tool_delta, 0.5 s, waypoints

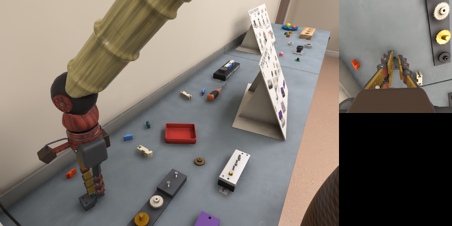R -176 488 377, -1 100 0, 66 1 -76, 12. Camera 537, 1 56 83, 100 -2 0

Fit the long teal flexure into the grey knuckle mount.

R500499512500500500499
